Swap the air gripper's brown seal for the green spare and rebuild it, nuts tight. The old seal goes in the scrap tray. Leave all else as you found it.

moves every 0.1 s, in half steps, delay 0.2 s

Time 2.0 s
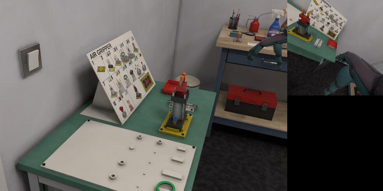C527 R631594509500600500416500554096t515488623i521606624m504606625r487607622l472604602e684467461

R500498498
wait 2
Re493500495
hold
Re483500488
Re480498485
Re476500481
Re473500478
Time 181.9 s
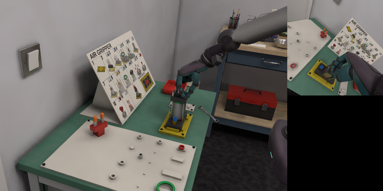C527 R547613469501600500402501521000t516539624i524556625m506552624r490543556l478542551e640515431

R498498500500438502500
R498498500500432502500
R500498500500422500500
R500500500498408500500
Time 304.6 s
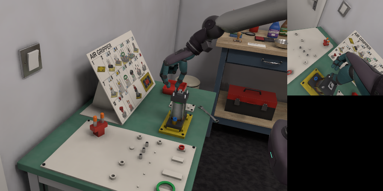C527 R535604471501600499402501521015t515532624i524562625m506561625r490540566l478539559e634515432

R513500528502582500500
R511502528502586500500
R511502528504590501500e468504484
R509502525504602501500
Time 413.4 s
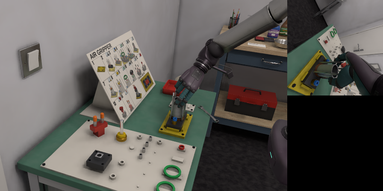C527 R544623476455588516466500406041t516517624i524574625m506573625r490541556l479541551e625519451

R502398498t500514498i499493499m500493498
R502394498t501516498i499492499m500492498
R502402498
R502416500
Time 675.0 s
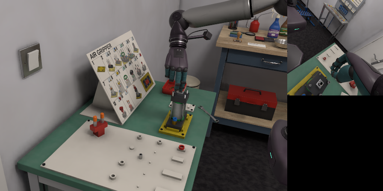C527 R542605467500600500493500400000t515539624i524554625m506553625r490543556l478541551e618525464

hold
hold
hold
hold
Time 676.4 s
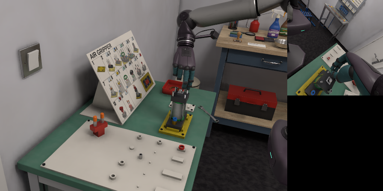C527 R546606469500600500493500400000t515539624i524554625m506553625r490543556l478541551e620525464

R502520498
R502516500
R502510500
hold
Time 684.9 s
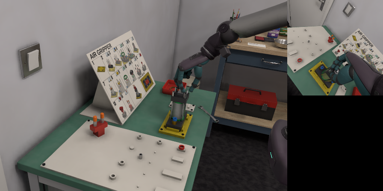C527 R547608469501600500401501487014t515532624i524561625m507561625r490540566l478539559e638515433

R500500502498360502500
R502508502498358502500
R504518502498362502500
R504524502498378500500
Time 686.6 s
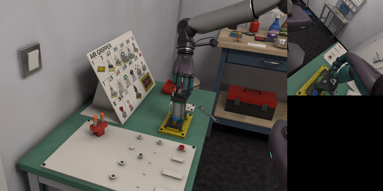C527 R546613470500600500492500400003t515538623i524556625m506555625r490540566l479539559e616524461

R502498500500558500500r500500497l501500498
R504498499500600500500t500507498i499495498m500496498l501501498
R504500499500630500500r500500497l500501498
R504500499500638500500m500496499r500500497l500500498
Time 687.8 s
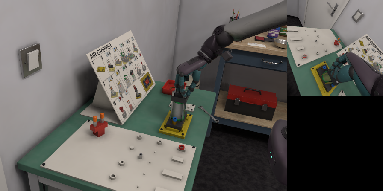C527 R547613469500600500400500491001t515538624i524555625m507554625r490541557l478542551e638515434

R502500500500556500500
R502498500500556500500
R500500500500556502500
R500498500500556502500
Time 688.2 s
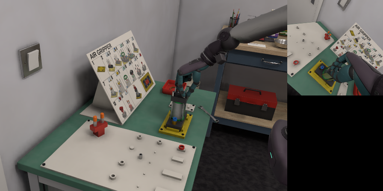C527 R547613469501600500403501523001t516539624i524555626m507554625r490542556l478542551e641515431

R500498500500554502500
R500498500500556500500
R500498500500556500500
R500498500500558500500
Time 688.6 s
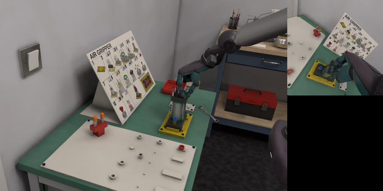C527 R547613469500600500414501551001t516539624i524555626m507554625r490542556l478542551e642515430

R500500502500558502500
R500500502500562502500t499510497r500501500
R500500502500568502500
R500498502500576500500
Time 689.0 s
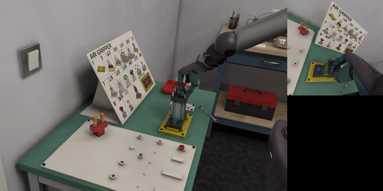C527 R547612469500600500433500574001t516539624i524555626m507554625r490542556l478542551e640515431

R500498502500590500500
R500498502500604500500
R500500502500620500500
R500500502500634500500
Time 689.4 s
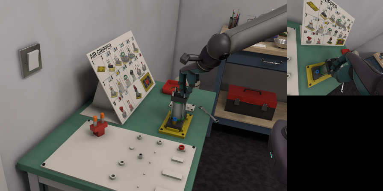C527 R547613469500600499470501596001t515538624i524555625m507554625r490543556l478542551e632516436

R500500502500642500500
R500500502500648498500t501511496i499495498m499496498e382542541
R500500502500648498500
R502500502500632498500t501507498i500497499m500498499
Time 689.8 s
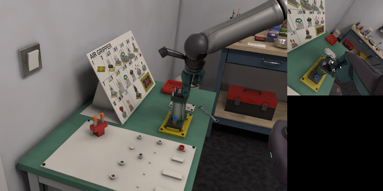C527 R546612469499600499541501591002t514538624i523554625m507554625r490543556l478542551e614520442

R502498502500590498500t500501500i500499500m501499500
Rt500498500i500502500m501502500
R502498500498520500500t500496500i500504500m500504500
Rt501495500i500507500m500506500r500499501l500499501
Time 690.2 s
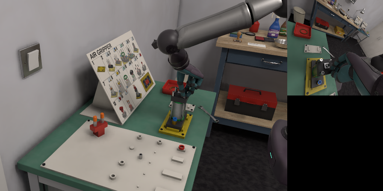C527 R546612469500600501588500548003t514537624i524554625m507555625r490543556l478542551e603525446

R502500500t501495500i500507500m500506500r500498504l500500503
Rt501498500i500504500m500504500r500499503l500499504
Rr500499507l501497504
Rr500499505l501498505
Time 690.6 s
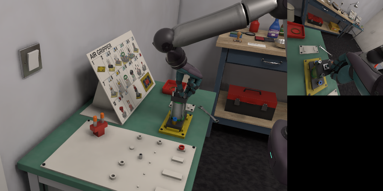C527 R546612469500600500590500543015t515532624i524561625m507561625r490541559l478541553e602526446

Rr500499505
hold
Rr500500502l500500502
hold
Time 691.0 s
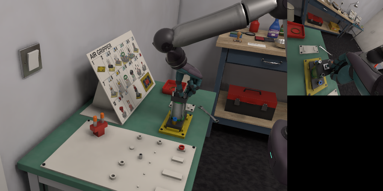C527 R546613469500600500590500543015t515532624i524562625m507562625r490540565l479539558e602526446

hold
R504488502500482502500
R504480502502460502500
R504474501502424502500
R504474501502392500500
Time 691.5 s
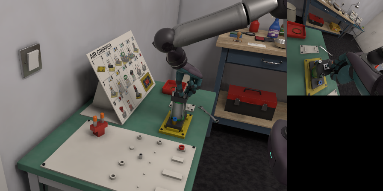C527 R546611469500600500587500550015t515532624i524562625m507562625r490540566l479539560e604525445

R504480499500370500500
R504488501502360500500
R504494501502358500500
R504496501502358500500
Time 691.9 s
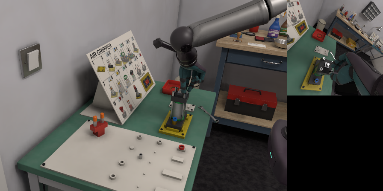C527 R546608469499600499540501592015t515532624i524562625m507562625r490540566l479539560e618519440

R504498499502360500500
R504498499502364500500
R506498501504382502500
R504498501502400502500
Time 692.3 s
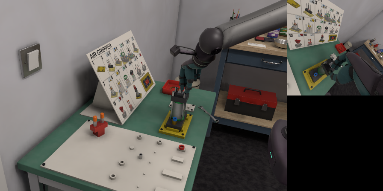C527 R547608469501600499465502594015t515532624i524562625m507562625r490540566l479539560e636515433

R504498502501414504500
R501496504501424504500
R501496506501430504500
R499496506502434502500
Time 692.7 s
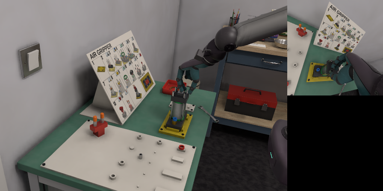C527 R547609468501600499423501563015t515532624i524562625m507562625r490540566l479539560e644515429

R499496504502434502500
R499498504502432502500
R499498504500430502500
R499496504500426502500
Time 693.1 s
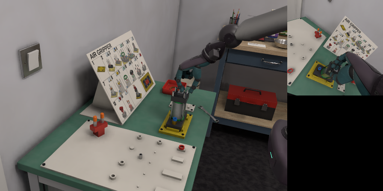C527 R547608469501600500405501532015t515532624i524562625m507562625r490540566l479539560e644515429

R500496502500418502500
R498498500500402502500
R498498500500384502500
R498498502499370504500e421516579
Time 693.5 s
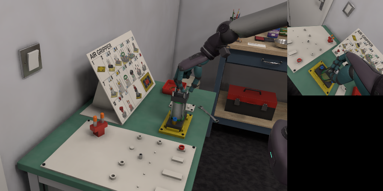C527 R547608469501600500401501489015t515532624i524562625m507562625r490540566l479539560e638515433

R499500504499362504500
R501508504498356502500
R502516502498360500500
R502524502498376500500
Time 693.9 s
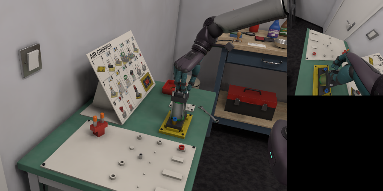C527 R546608469500600501433501425015t515532624i524562625m507562625r490540566l479539560e626518445

R504526502498400500500
R504518501498436500500
Rt500505500i500496500m500495500
hold
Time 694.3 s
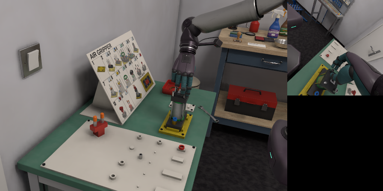C527 R546612470499600500486500401015t515532624i524562625m507562625r490540566l479539560e615523456

Ri500495500m500495500
Rt500504500i500495500m500495500
Rt500504500i500495500m500495500
Rt500501500i499499500m499499500
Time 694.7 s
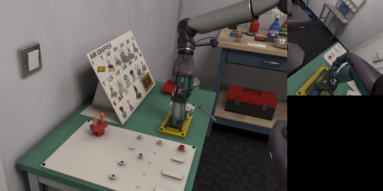C527 R546612469499600500492499400006t515536624i524557626m507557626r490540566l479539560e614524457

Rt501505498i499498499m499498498r500500499l500500499
Rt501510496i498497498m499496497r500500497l501500497
R502500500502514500500i499495498
R502500500502554500500t501506498i499496499m500497499r500500497
R502498498500596500500i499496499r500500497l501500497
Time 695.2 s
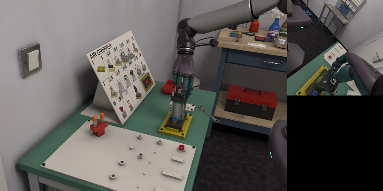C527 R546613470500600500491500400003t515538624i524556625m506555625r490540564l479539558e614524457

R502498498500626500500t500505498
R502498500500638502500m500498499r500500497
R502500500500634502500t500507498r500500497l500500498
R504500501500624502500t500509497i499496498l500500498
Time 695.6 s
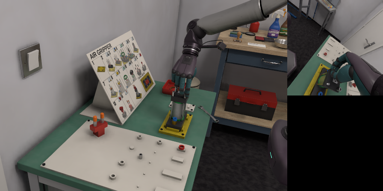C527 R547613469500600501445501417003t516538624i524556626m506554625r490540561l479539555e623519448

R504498501500608502500t500510497m500498499r500501497
R502498502500592502500i499496498l500501498
R502498502500578502500t500509497
R500498502500568502500t500506498i500497499m500499499r499501499
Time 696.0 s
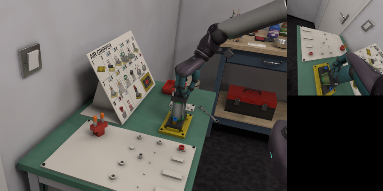C527 R547613469500600500405500469002t515538624i523555625m506554625r491540558l479539553e634516437

R500498500500562502500l500501500
R500498500500558502500t499506498r499502499
R500500500500556500500i499497499l500501500
R500498500500556500500
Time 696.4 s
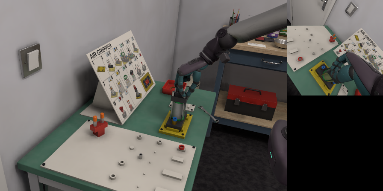C527 R547613469500600500400500507002t515538624i524556625m506555624r490541557l479541552e639515432

R500498502500556500500
R500498502500556502500
R500498502502556502500
R500498502502556502500
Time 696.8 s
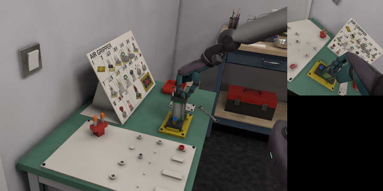C527 R547613469501600500407501536003t514538624i524556625m506556625r490543556l478541551e642515430

R500498502500556500500
R500498502500556500500t502507498m500496499
R499500504500558502500t503508498
R501500504500562502500t504509497i499497499m499495498
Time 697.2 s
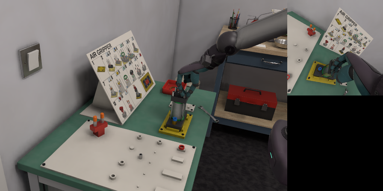C527 R547613469500600500422500562003t513538624i524555625m507556625r490543556l478541551e642515430

R501502504500568500500t504511497m498494497
R501504504500578500500
R499502504498590500500l500501499
R500500502500604500500t501510497
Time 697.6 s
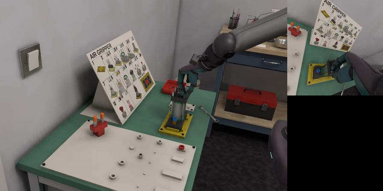C527 R547612469499600500446500584002t515538624i523555625m506555625r490543556l478541551e637515432

R500500502500620500500i499496499
R502502502500634498500
R502500502498642498500t501511496
R502502502498648498500i500497499
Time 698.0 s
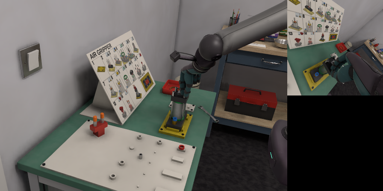C527 R546612469499600500501500600001t515538624i523554625m505554625r490543556l478542551e624517436

R502502502498650498500
R502500502498636498500t501507498i500498499m500498499
R502500502498594498500t500501500i499500500m500499500
R504500501498552498500t500498500i499502500m500501500
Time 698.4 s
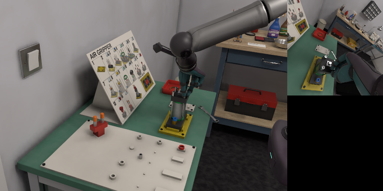C527 R546613469498600500572501569000t515539624i524554625m505555625r490543556l478542551e606523440

R504500501t500496500i500504500m500503500
Rt500495500i500505500m500504500
hold
Rt500498500m500502500
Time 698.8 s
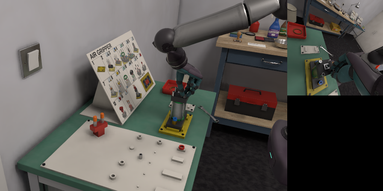C527 R546613469500600501590500544006t515536624i523556625m505557625r490543556l478542551e602525441

Ri500502500m500502500r500500503l500499501
Rm501502500r500499504l500498503
Rr500498507l500498505
Rt500499500l501497505
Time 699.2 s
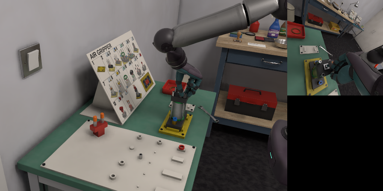C527 R546613469500600500590500543012t515533624i523560625m505560625r490543557l478542551e602525441

Rr500500503l501499505
Rr500500502l501499504
Rr500500502l501500502
Rr500499503l501500502
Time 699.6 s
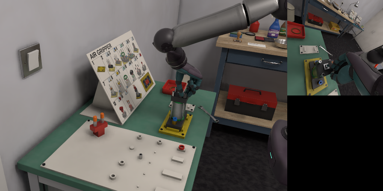C527 R546613469500600500590500543014t515532624i523561625m506561625r490541563l478539557e602525441

Rr500499501
Rr500499501
hold
R504500502
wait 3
R502488500500482500500
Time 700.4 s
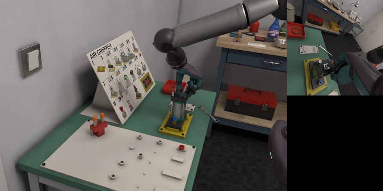C527 R546613469500600500590500543014t515532624i523561625m506561625r490540566l479539560e602525441

R502480498500460500500
R504474499500424500500e556472489
R504474499500394500500
R504480501502372500500
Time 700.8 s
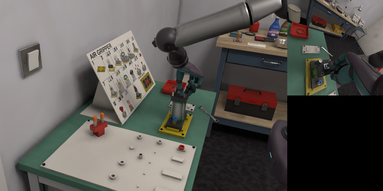C527 R546611469500600500581500559014t515532624i523561625m506561625r490540566l479539560e606523440

R504488499502360500500
R504494499502356500500
R504496499502356500500
R504498501502360500500
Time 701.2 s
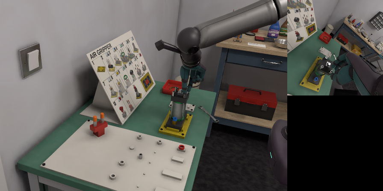C527 R546609469500600499522501598014t515532624i523561625m506561625r490540566l479539560e622517436

R504498501502366500500
R504498501502382502500
R504496501502398502500
R504496502501412504500
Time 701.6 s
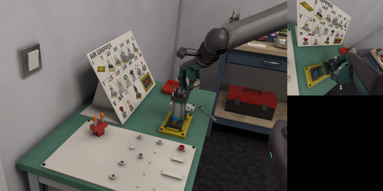C527 R547609469501600499450501587014t515532624i523561625m506561625r490540566l479539560e639515431

R501496504501422504500
R501496504501428504500
R499496504502432502500
R501496506502434502500
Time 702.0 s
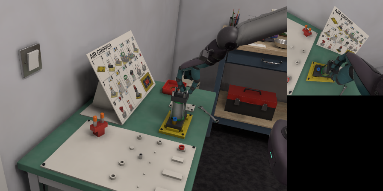C527 R547609469501600500417501555014t515532624i523561625m506561625r490540566l479539560e644515429

R499498504500434502500
R499498504500430502500
R498498502500426502500
R498498502500416502500
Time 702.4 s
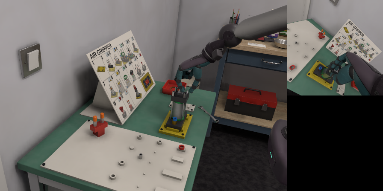C527 R547609469501600500403501522014t515532624i523561625m506561625r490540566l479539560e643515430

R498496502500400502500
R500496502500382502500
R500498502499368504500
R500502502498360504500
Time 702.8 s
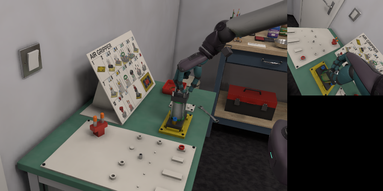C527 R547608469501600501404502472014t515532624i523561625m506561625r490540566l479539560e635515435

R500510502498356502500
R502518502498362500500
R502524502498378500500
R504524501498404500500
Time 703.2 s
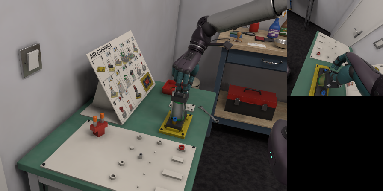C527 R546609469499600501450501413014t515532624i523561625m506561625r490540566l479539560e619519446

R504518501498440498500
R504508501500470498500t500504500i500497500m500495500
hold
R502500500500496500500i500497500m500495500
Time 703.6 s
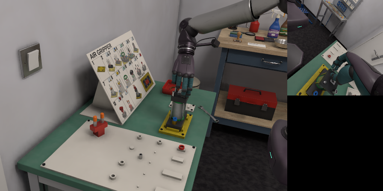C527 R546613470500600500490500401013t515533624i523560625m506561625r490540566l479539560e611523453

Rt500504500i500496500m500495500
Rm500495500
Rt500504500i500501500m500495500
Rt501503499i500499500m500499499l500500499
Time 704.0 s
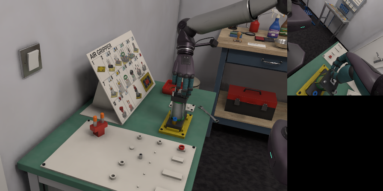C527 R546613469500600500492500400005t515537624i524557625m507555626r490540566l479539560e611524453

Rt501507497i499497498m499497497r500501498l500500498
R502500500500516500500r500500497l501500497
R502500498500558500500t501507498i499495499m500495498
R502498498500600500500m500497499r500500497l501500497
R504498499500630500500r500500497
